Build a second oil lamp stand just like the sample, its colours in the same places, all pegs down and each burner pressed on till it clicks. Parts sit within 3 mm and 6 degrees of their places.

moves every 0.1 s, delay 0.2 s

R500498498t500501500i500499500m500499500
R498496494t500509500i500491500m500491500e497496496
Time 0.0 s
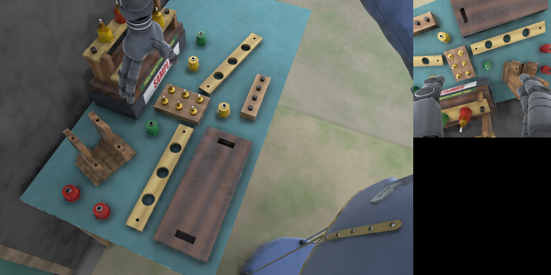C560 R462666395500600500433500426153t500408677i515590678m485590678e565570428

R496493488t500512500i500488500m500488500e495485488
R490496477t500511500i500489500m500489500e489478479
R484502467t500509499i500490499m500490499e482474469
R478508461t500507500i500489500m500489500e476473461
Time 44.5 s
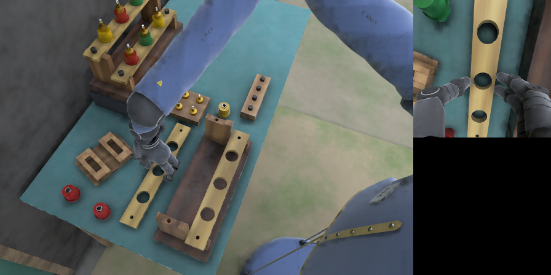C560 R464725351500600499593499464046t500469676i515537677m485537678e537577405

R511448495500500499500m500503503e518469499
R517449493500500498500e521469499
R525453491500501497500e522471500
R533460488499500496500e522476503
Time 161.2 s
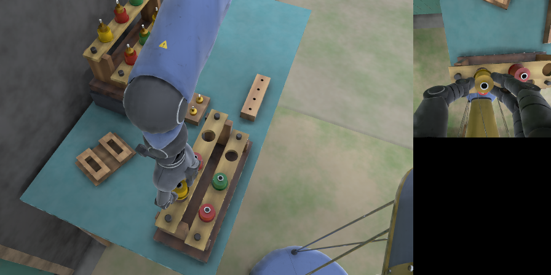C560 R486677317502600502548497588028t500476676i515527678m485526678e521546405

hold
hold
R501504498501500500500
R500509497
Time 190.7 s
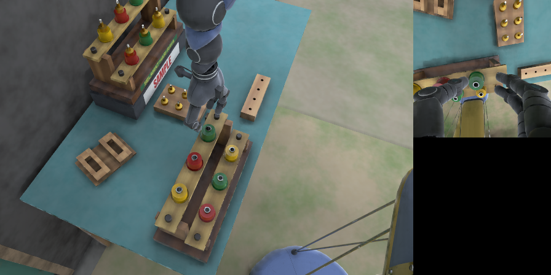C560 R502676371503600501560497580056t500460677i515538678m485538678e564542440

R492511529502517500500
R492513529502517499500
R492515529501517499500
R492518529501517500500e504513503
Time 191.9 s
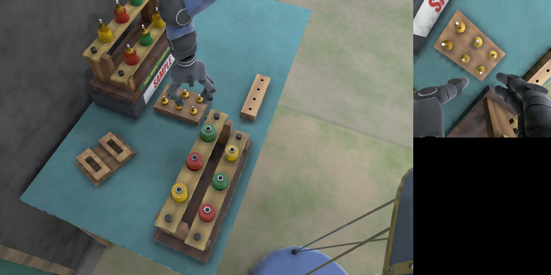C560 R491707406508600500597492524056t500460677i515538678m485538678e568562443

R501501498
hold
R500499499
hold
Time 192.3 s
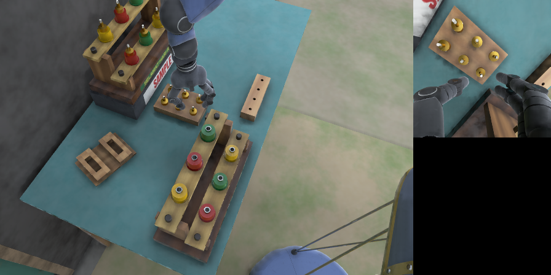C560 R491711406508600500597492524056t500460677i515538678m485538678e567565443

hold
hold
R500501498t500504500i500496500m500496500
R500505498t500512500i500488500m500489500
R500508497t500512500m500489500
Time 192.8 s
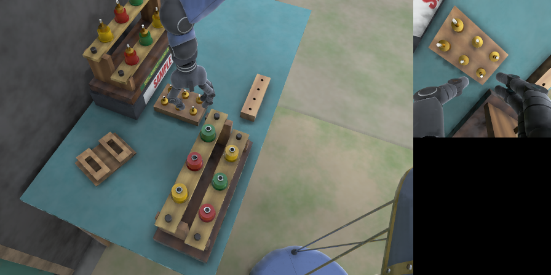C560 R491711406508600500597492524056t500460677i515538678m485538678e567565443

R500509497t500512500i500488500m500489500
R501510498t500503499i500498500m500498500
R501511499t500511497i500492498m500492498
R501508499t500501500i500499500m500500501
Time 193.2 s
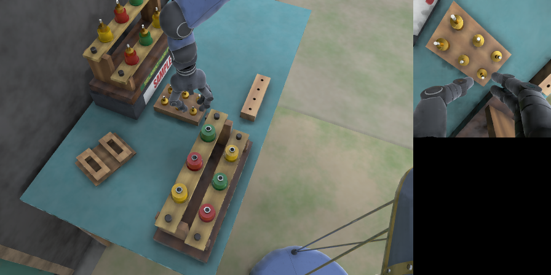C560 R490715406508600500597492524033t500472677i515527678m485528678e565567442

R500505499t500508498i500494499m500494499
Rt500498501i500500501m500500501
R501499498t500503499i500498499m500497499
Rt500508498i500494498m500494498
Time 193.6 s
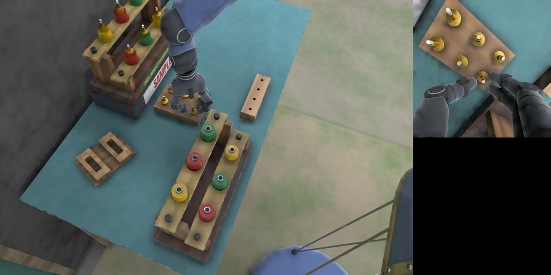C560 R490719406508600500597492524024t500477676i515523677m485524678e564570441

Rt500498502i500501501m500500501
Rt500499502i500499502m500499502
Rt500500502i500499502m500499502
Rt500504500i500496500m500496500
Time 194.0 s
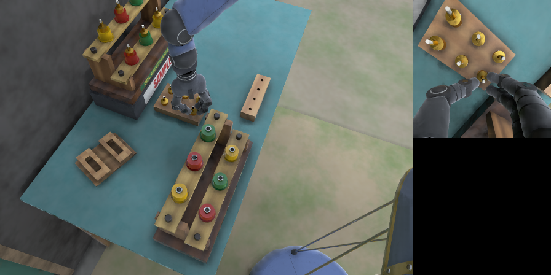C560 R490720406508600500597492524014t500483674i515519676m485519676e564570441

Rt500505500i500494500m500494500
Rt500505500i500495500m500494500
Rt500504500i500495500m500495500
Rt500505500i500495500m500494500
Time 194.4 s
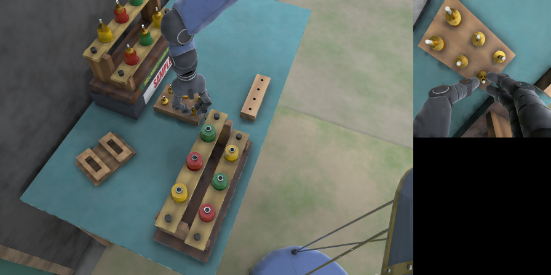C560 R490720406508600500597492524012t500483676i515517678m485518678e564570441

Rt500505500i500495500m500494500
Rt500499500i500499500m500494500
Rt500502499i500497499m500498499
Rt500507496i500493496m500496497
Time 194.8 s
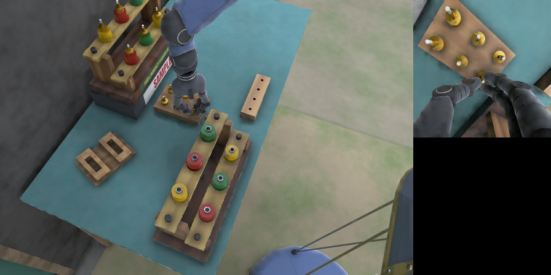C560 R490720406508600500597492524002t500488677i515513679m485511679e564570441

Rt500513494i500490495m500493496
Rt500513494i500489495m500493496
hold
R500496499
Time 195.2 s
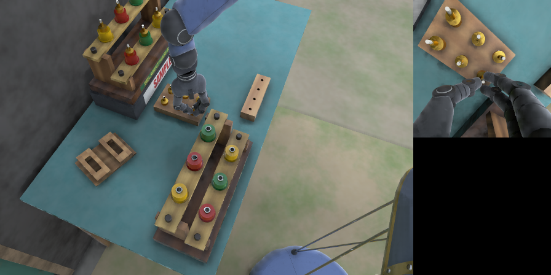C560 R490720406508600500597492524000t500489676i515512678m485506676e564570441

R500493499m500498499
R501488499
R501483498
R500478499
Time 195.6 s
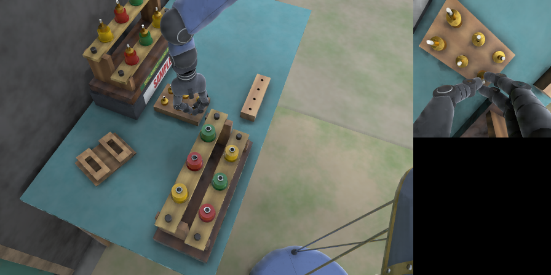C560 R490719406508600500597492524000t500489676i515512678m485503675e565570442

R500474498
R500467496
R500458494500499500500e504475502
R502453488500497500500
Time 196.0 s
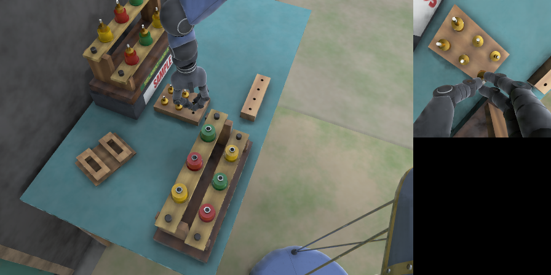C560 R491711406507600500597493524000t500490676i515512678m485503675e567565443

R503451482500495500500
R505456475500493499500
R504459468500492499500
R504463461500490499500e487480491
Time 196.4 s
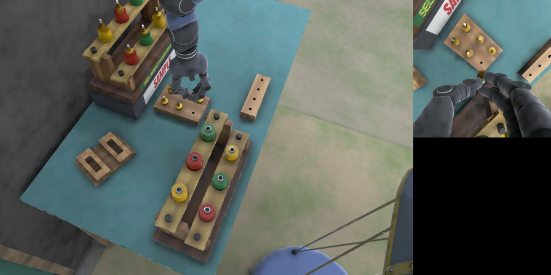C560 R491692401506600501596494528000t500490676i515512678m485503675e570554444

R505469458500489498500
R506473453500487498500
R507478452500487499500
R507482451500487499500
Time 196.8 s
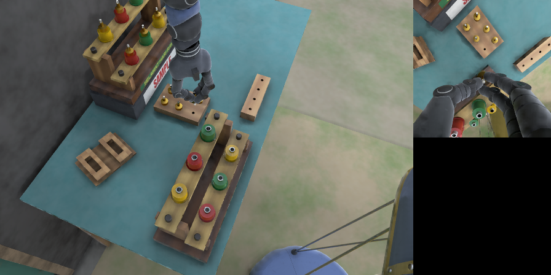C560 R493676386507600502591493541000t500490675i515512678m485503675e566544441

R507485449500486499500e471481480
R507488448500486499500e467472474
R507490448500487499500e468480474
R508492448500486499500e469492475
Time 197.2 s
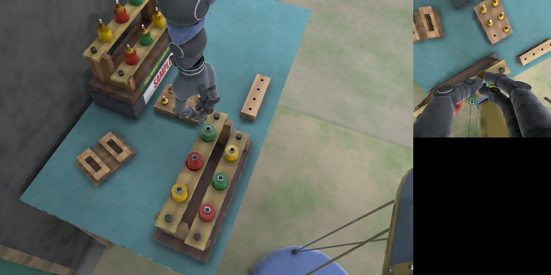C560 R497668365507600504580492559000t500490675i515512678m485503675e555538434

R507493449499486500500e471497476
R507496449499486500500e470500475
R508499448500486499500e466503471
R508503448500486499500t500510496i500487495e465505467
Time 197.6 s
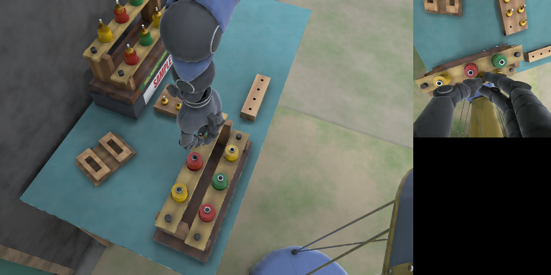C560 R500665343506600506566491575000t500490675i515512678m485503675e541531421

R507507449500487500500e466508466
R507516452500488500500e467515468
R506525459500489500500e470523471
R505529473499493500500e479527479
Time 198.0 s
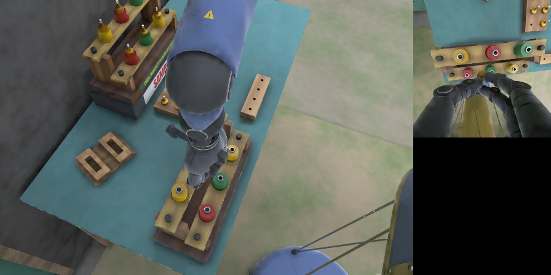C560 R504667321505600508549491587000t500490676i515512678m485503675e524532405

R503527487499496500500
R501518496
R501510498
R501503498
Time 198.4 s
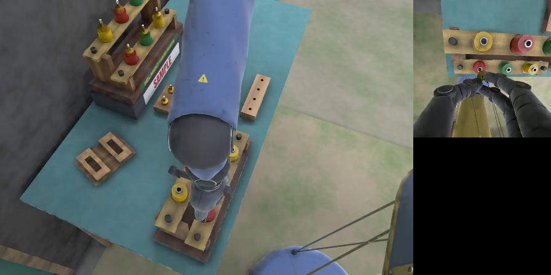C560 R506679309505600508538491592000t500490676i515512678m485503675e514541395

R501501498
hold
hold
hold
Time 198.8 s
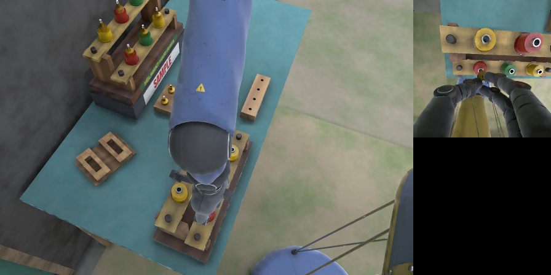C560 R506682309504600508538491592000t500490676i515512678m485503675e513544394

R501504499499500503500
R501510499498500505500
R501509499
R500505499
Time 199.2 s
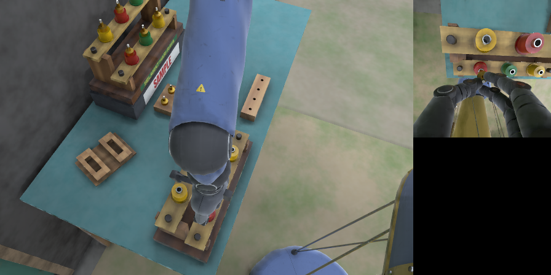C560 R506683309503600507538492592000t500490676i515512678m485503675e514545395

R500504498
R500504498
hold
hold
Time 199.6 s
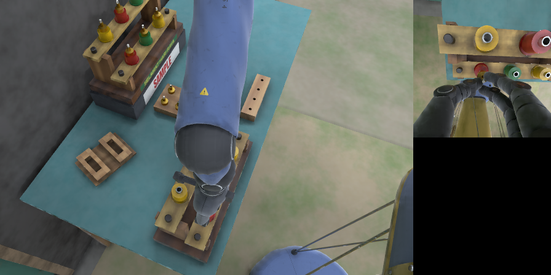C560 R506687309500600506538495592000t500490676i515512678m485503675e514549396

hold
R501505498
R501511498
R501513498
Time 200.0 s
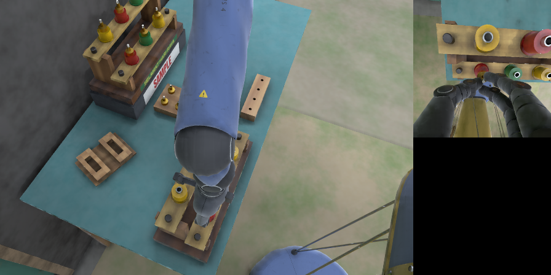C560 R506688309500600506538495592000t500490676i515512678m485503675e514549396

R500510499
R500508499
R501506499
R501503499t500511495i500488496m500497499
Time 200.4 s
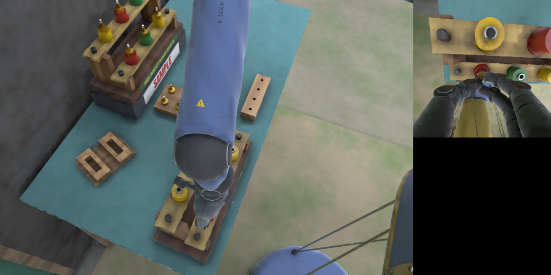C560 R506693309500600506538494592000t500490676i515512678m485503675e513554396

R500502499
R500497499
R500492499
R500491499
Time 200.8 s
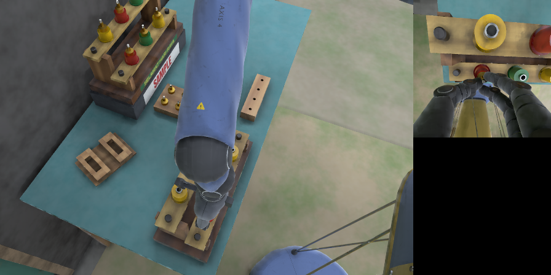C560 R506695309500600506538495592000t500491676i515513678m485503675e513555396

R500493498
R501496498
R501497498
hold
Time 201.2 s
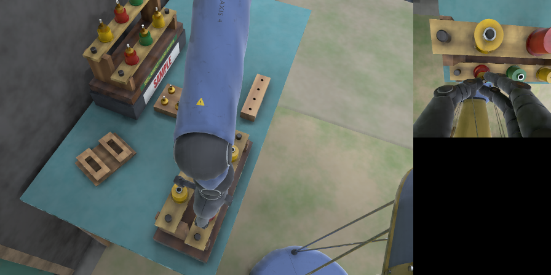C560 R506692309500600506538494592000t500491676i515513679m485503675e514553396

hold
R500502499e501500502
R501505499
R501504498
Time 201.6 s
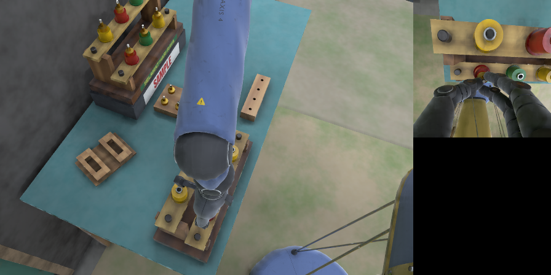C560 R506692309500600506538494592000t500491675i515513679m485503675e514553396

R501502499
hold
R500499499
hold
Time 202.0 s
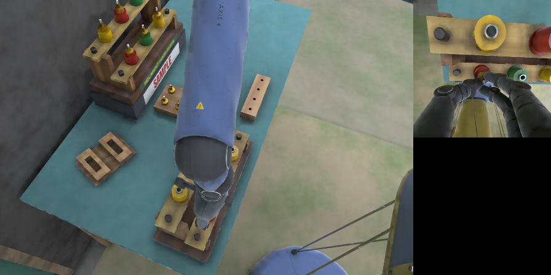C560 R506694309500600506538494592000t500491676i515513679m485503675e513554395

Ri500487495
Rt500508496i500490496
Rt500503499i500497499m500499500
Rt500499500i500501500m500501500
Rt500498500i500502500m500502500
Rt500497500i500503500m500504500
Rt500496500i500504500m500505500
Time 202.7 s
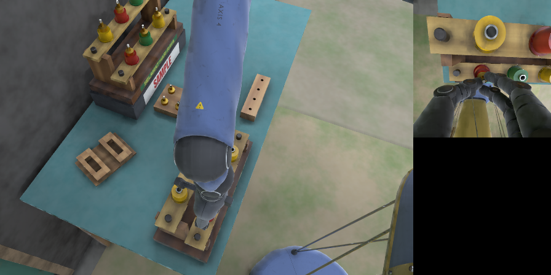C560 R506694309500600506538494592000t500490676i515514679m485504675e513554395

Rt500487500i500510499m500514501
Rt500489500i500507499m500514502
hold
Rt500497501i500501500m500507502
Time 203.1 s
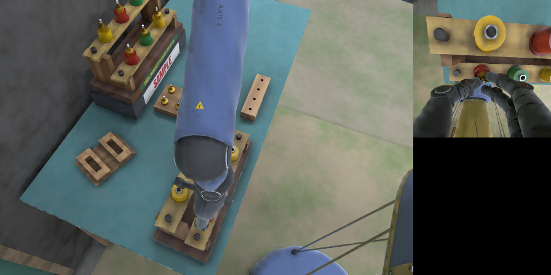C560 R506694309500600506538495592007t500484676i515518679m485510675e513554396

R501497499
R501491499
R500482499
R499472503500502500500
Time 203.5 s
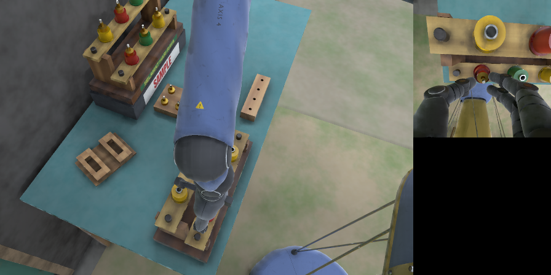C560 R506694309500600506538495592024t500476677i515523678m485521678e513554396

R498465510500504500500
R494466524500507499500
R490471537500511499500
R488479544500513499500e534482535
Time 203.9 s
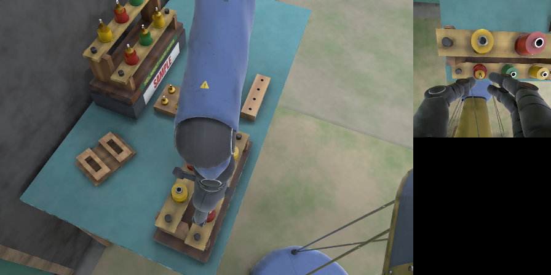C560 R505683311500600506541495591024t500476677i515523678m485522678e517546399

R487485548500514499500
R487491549501515499500
R487495550501515499500
R487499548501515500500
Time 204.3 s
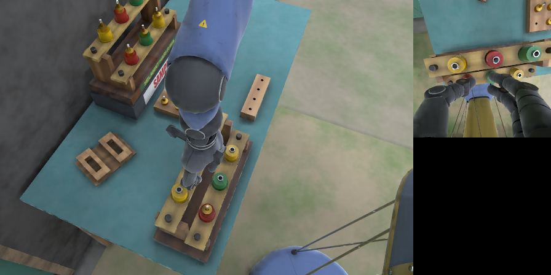C560 R500674330502600505557495582024t500476677i515523678m485522678e531537414

R487500549501515500500e529502524
R488501549500515500500e527501520
R487503550500515500500e525506519
R487504549501514500500e522509517
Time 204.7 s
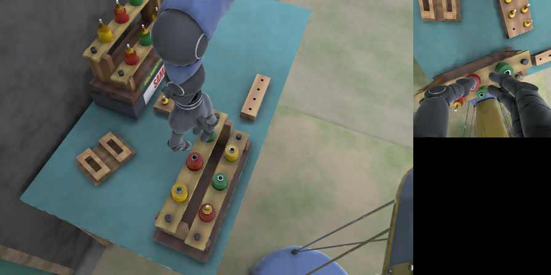C560 R493674352504600505574494567024t500476677i515523678m485522678e544537426

R488506548501514500500e519509514
R488509548501515500500e516512512
R488511547501514500500e514513511
R488516547500514500500e511515509
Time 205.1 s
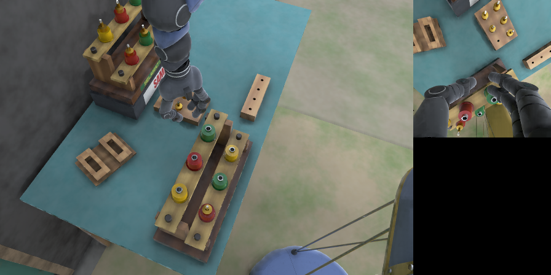C560 R487677375506600503587493548024t500476677i515523678m485522678e554540434

R488519544500513500500
R490525541501512500500
R491531536501511501500
R492537529501509501500
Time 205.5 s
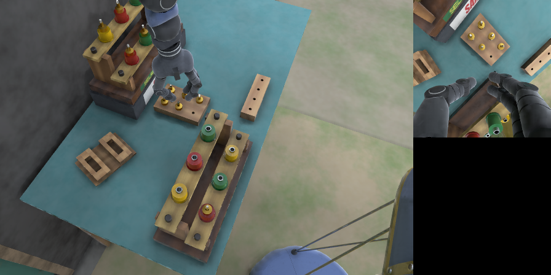C560 R481684396508600501596492529024t500476677i515523678m485522678e559545437

R495541522501507501500
R497537512501504501500
R499529504e492519496
R499518499
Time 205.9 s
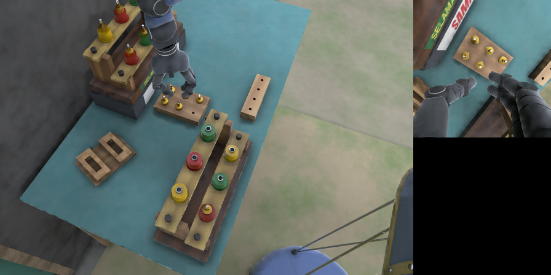C560 R477701410509600500599492514024t500476677i515523678m485522678e558557438

R500507497
R500501498
hold
hold
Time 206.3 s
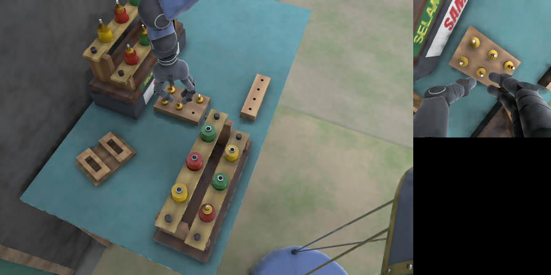C560 R477710411508600500599492513024t500476677i515523678m485522678e556562437

R500498498
hold
hold
R501507498500501500500
R501515498
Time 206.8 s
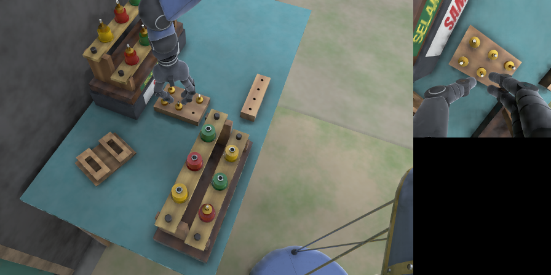C560 R477711411508600500599492513024t500476677i515523678m485522678e556562437

R501517498
R501513499
R501508498
R501504498
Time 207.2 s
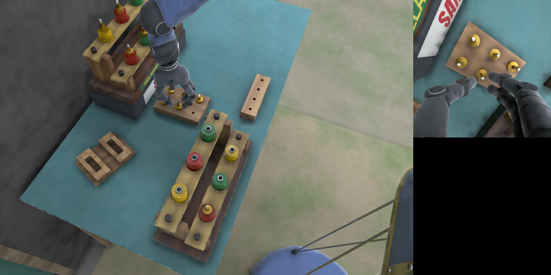C560 R477716411508600500599492512024t500476677i515523678m485522678e554566436

R501501499
hold
R500498499
hold
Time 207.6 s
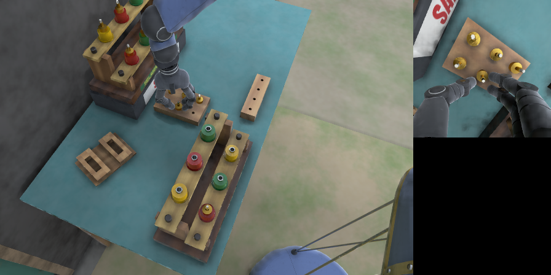C560 R477720411508600500599492513024t500476677i515523678m485522678e554568436

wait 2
Rt500506500i500496500m500496500
hold
Rt500506500i500495500m500495500
Rt500506500i500495500m500495500
Rt500506500i500495500m500495500
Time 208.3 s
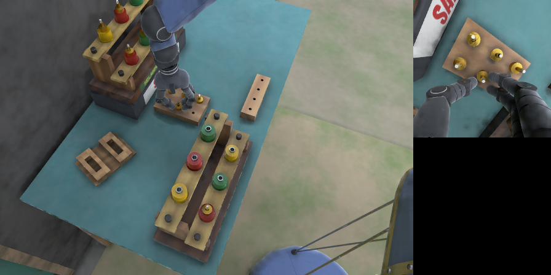C560 R477720411508600500599492513018t500480677i515520678m485520678e554568436

Rt500506500i500495500m500495500
Rt500506500i500495500m500495500
Rt500505500i500495500m500495500
Rt500501500i500500499m500495500
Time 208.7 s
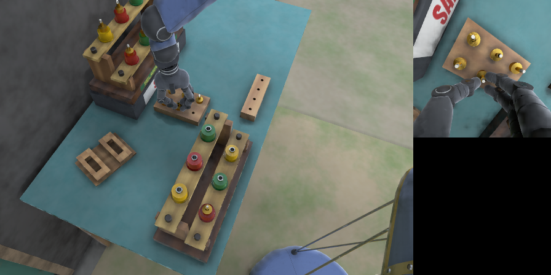C560 R477720411508600500599492513006t500487677i515515678m485514678e554568436

Rt500500499i500500499m500495500
Rt500507497i500495498m500498499
Rt500512495i500490497m500495497
Rt500515494i500487496m500493496
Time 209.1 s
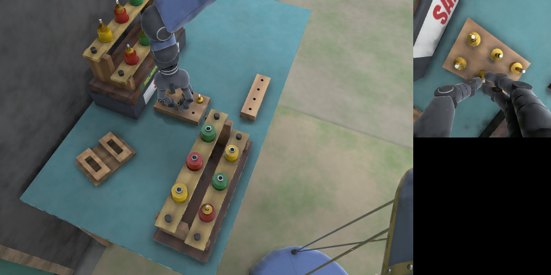C560 R477720411508600500599492513001t500489677i515515678m485509678e554568436

Ri500487495
Ri500486495
R501497499
R501495499
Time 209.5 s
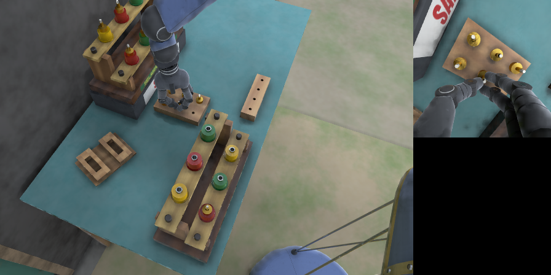C560 R477720411508600500599492513000t500491677i515515678m485505676e554568436

R501490499
R501485498
R501481498
R501477498
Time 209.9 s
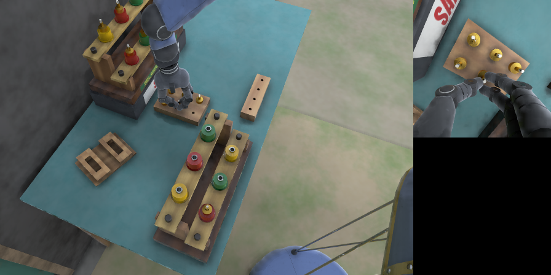C560 R477718411508600500599492513000t500491677i515514678m485504676e555567436

R501470498
R502462495500499500500
R504456490500497500500e505474502
R506453484500495499500
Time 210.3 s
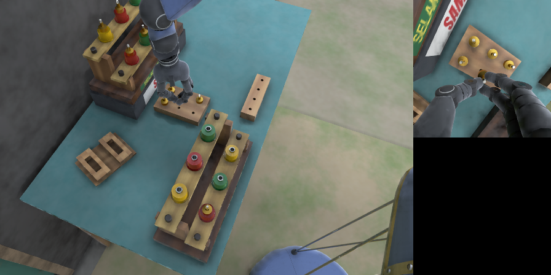C560 R477709411507600500599493512000t500491677i515514678m485504676e557562438

R509453477500493499500
R513458470500492499500
R515462465500490499500
R517467461500489498500e498479496
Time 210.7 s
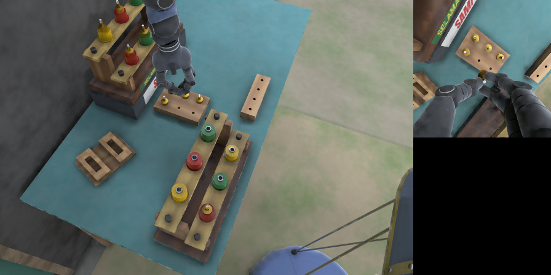C560 R480690405507600501598493520000t500491677i515514678m485504676e561549439

R519472458500488498500
R519476456499487499500
R520479455499487499500
R520482454500487498500
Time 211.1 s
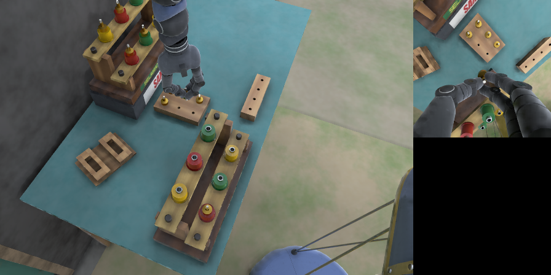C560 R487675389507600503593492535000t500491677i515514678m485504676e562540438

R520485452500486498500e484489489
R520486451500486499500e484488488
R521488451500486499500
R522492452500486499500
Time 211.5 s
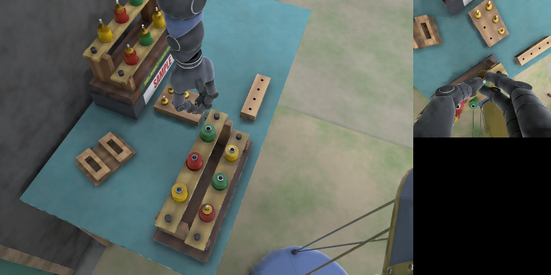C560 R497668370507600504584492553000t500491677i515514678m485504676e557534435

R521496452499486499500
R521502452499486499500e473502481
R520512455500487499500
R518523460500489499500i500485494
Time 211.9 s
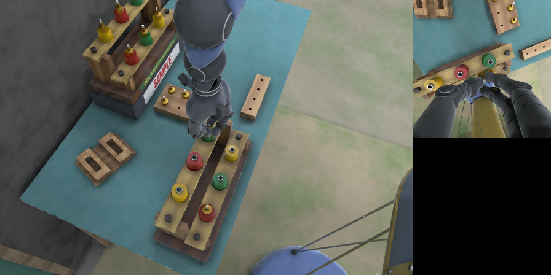C560 R506665349506600506571491570000t500492676i515514678m485504676e548531427

R513530471500492499500
R508531484
R504525494499498500500
R502514498
